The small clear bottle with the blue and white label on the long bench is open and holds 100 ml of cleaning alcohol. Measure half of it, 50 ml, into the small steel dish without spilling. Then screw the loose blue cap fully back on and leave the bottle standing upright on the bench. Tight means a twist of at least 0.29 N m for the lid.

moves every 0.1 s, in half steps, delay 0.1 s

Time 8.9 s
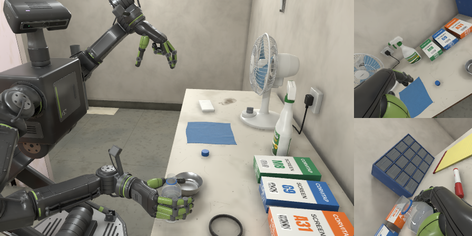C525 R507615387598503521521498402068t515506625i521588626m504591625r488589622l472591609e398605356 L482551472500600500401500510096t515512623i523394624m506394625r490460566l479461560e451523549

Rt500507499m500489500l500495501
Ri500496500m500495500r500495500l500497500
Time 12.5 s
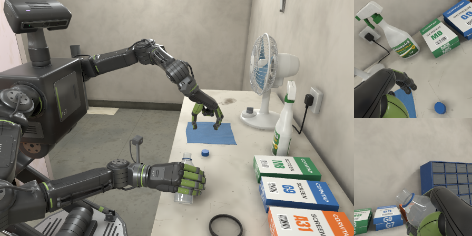C525 R517614398586547520550433445000t516541619i520556622m504557622r488561622l472565609e404597355 L528610465499600500400499493057t515490625i524418626m506418626r490460566l479461560e469555533

R497512492472500503500t500517494i500492498l500497500 L496558485t500497500i500502500m500503500
R498506497481500502500 L496536491t500499500i500500499m500501500
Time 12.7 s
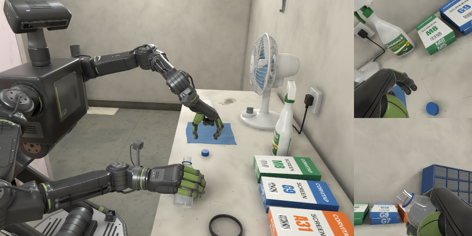C525 R516616397585550514551428453001t516541620i520556622m504557622r488561622l472565609e404597355 L528617463499600500400499493055t515488625i524419626m506418626r490460566l479461560e470559531

R499502498491500502500 L498516497t500496499i500502499m500503499l500500499
Lt500500499i500499500m500499500l500501500
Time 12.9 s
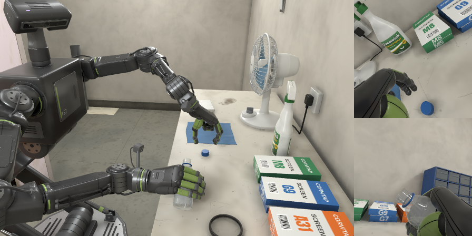C525 R516617396585551512551426456002t516540620i520557622m504557622r488561622l472565609e404597355 L528619462500600500400500493052t515487625i523420625m506420625r490460566l479461560e470560531

R498498501498500501500 Lt500501500l501500500
Ll500500501
